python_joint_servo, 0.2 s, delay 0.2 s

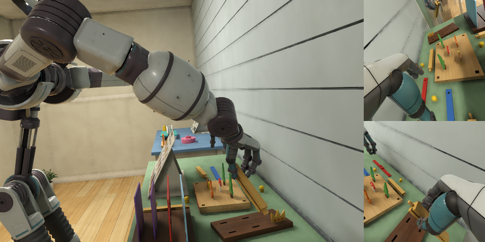R joints 120 53 -137 85 -29 22 144, 762 -323 971, -9 30 -95, 89 45 5, 19, tips 22 36 153, 29 75 155, 6 76 154. L joints 107 44 -120 74 137 -38 -61, 798 256 934, 0 0 -100, -43 90 0, 119, tips 21 14 152, 30 -130 154, 6 -130 154. Torso joints 536. Base. Camera 555 -1224 1252, 4 99 -11, 100 -5 -9
right.servo_j([2.088, 0.928, -2.396, 1.489, -0.506, 0.392, 2.516])
right.gripper.move(0.019)
right.move_thumb(0.022, 0.036, 0.153)
right.move_index(0.029, 0.075, 0.155)
right.move_middle(0.006, 0.076, 0.154)
left.servo_j([1.869, 0.765, -2.102, 1.296, 2.387, -0.667, -1.068])
left.gripper.move(0.119)
left.move_thumb(0.021, 0.014, 0.152)
left.move_index(0.030, -0.130, 0.154)
left.move_middle(0.006, -0.130, 0.154)
torso.move(0.536)
base.move(0.000, 0.000, 0.000)

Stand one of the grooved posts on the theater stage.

right.servo_j([1.960, 0.963, -2.241, 1.473, -0.332, 0.393, 2.546])
right.gripper.move(0.004)
right.move_thumb(0.024, 0.057, 0.147)
right.move_index(0.029, 0.061, 0.150)
right.move_middle(0.006, 0.070, 0.151)
left.servo_j([1.868, 0.765, -2.102, 1.295, 2.388, -0.668, -1.069])
left.move_thumb(0.021, 0.013, 0.152)
